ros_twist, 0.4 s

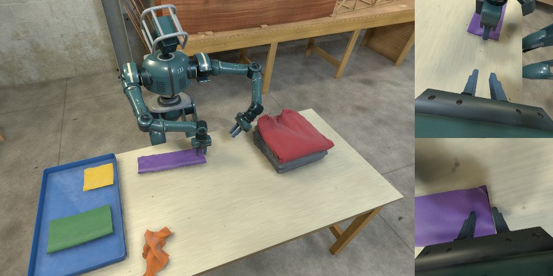R 424 87 813, 0 -4 -100, 2 100 -4, 36. L 413 290 906, 0 -64 -77, -100 0 0, 26. Base. Camera 1403 -185 1938, -68 22 -70, 30 95 0

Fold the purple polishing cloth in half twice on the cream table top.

right_twist: {linear: {x: 0.001, y: -0.008, z: 0.000}, angular: {x: -0.01, y: 0.01, z: 0.00}}
right_gripper: {position: 0.029}
left_twist: {linear: {x: 0.000, y: 0.000, z: 0.000}, angular: {x: 0.00, y: 0.00, z: 0.00}}
left_gripper: {position: 0.026}
cmd_vel: {linear: {x: 0.000, y: 0.000}, angular: {z: 0.000}}
